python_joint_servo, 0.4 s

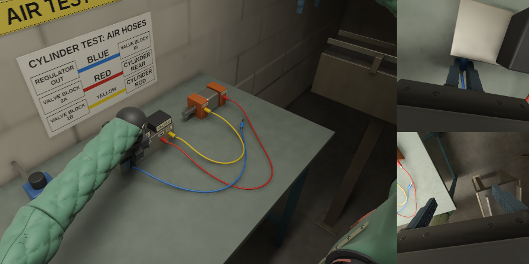R joints 125 65 -99 81 -79 114 -163, 738 -623 375, 0 1 -100, 0 -100 -1, 110. L joints 96 51 -94 112 80 -84 69, 766 222 52, 24 3 -97, 12 -99 0, 14. Torso joints 531. Camera 102 510 783, 57 -50 -65, -66 -75 0
right.servo_j([2.178, 1.137, -1.728, 1.409, -1.376, 1.991, -2.848])
right.gripper.move(0.110)
left.servo_j([1.668, 0.886, -1.639, 1.961, 1.398, -1.466, 1.210])
left.gripper.move(0.014)
torso.move(0.531)

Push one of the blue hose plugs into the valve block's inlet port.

right.servo_j([2.182, 1.143, -1.727, 1.417, -1.375, 1.993, -2.845])
left.servo_j([1.694, 0.893, -1.613, 1.995, 1.408, -1.494, 1.227])
left.gripper.move(0.033)
